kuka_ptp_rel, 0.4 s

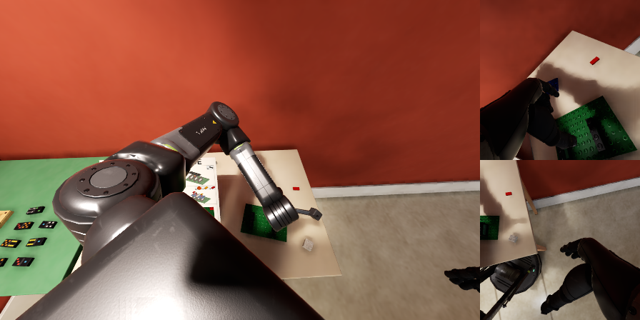R joints 66 79 -66 111 -81 82 -144, 333 -330 295, -57 29 -77, 81 8 -57, 96, tips 15 -12 123, 21 106 124, 4 106 125, -13 107 122, -28 104 102. L joints 72 24 -116 123 35 -102 142, 317 104 120, -2 -1 -100, -84 -55 2, 57, tips 15 2 124, 15 -95 125, 6 -44 74, -10 -40 66, -22 -39 60. Torso joints 397. Base. Head 40 52. Camera 49 45 722, 47 40 -79, 64 -77 0

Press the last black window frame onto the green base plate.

R: PTP_REL {A1 -0.04, A2 0.08, A3 -0.01, A4 -0.09, A5 0.06, A6 -0.05, A7 -0.17}
L: PTP_REL {A1 5.10, A2 11.81, A3 2.73, A4 0.56, A5 5.28, A6 3.78, A7 -3.57}
L: GRIP(56.8)
